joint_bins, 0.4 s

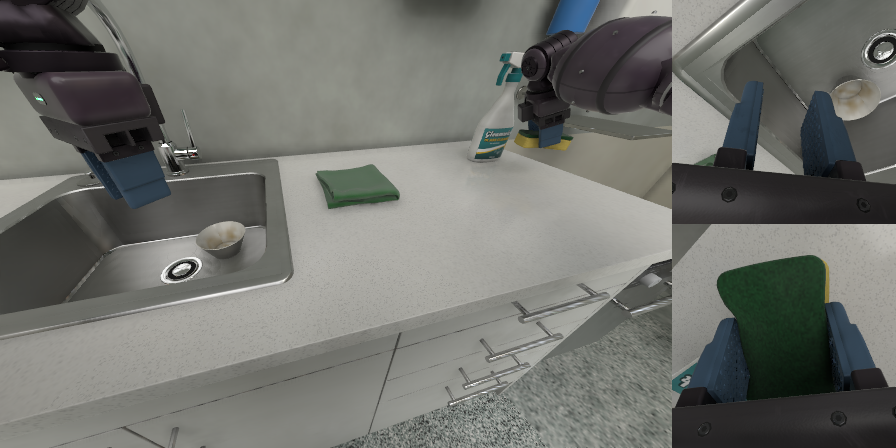R joints 127 88 -81 55 72 -100 -68, 784 -668 1012, -10 -43 -90, -87 47 -13, 54. L joints 151 75 -86 119 115 -91 31, 622 131 1049, 0 0 -100, 70 71 0, 30. Torso joints 63. Camera 353 -22 1158, 79 -21 -58, -25 -97 0

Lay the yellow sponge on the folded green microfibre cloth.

127 128 139 180 133 109 158 141 128 128 128 128 128 128 128 82 128
